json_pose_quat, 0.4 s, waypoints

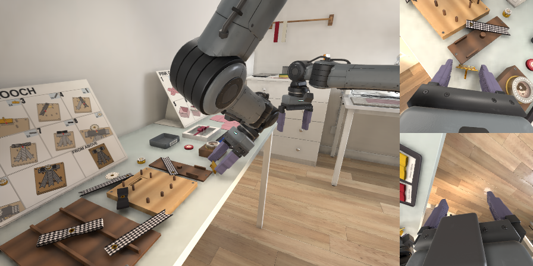R 463 12 74, 0 0 -100, 0 -100 0, 94. L 325 347 24, -5 71 -71, 100 7 0, 63. Base. Camera -258 500 344, 93 -16 -34, -17 -98 -1
{"right": {"position": [0.463, 0.012, 0.074], "rotation": [0.000, -1.000, 0.000, 0.000], "gripper": 0.094}, "left": {"position": [0.325, 0.347, 0.024], "rotation": [0.282, -0.631, -0.675, -0.260], "gripper": 0.063}, "base": [0.000, 0.000, 0.000]}

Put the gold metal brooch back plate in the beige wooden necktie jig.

{"left": {"position": [0.325, 0.349, 0.021]}}
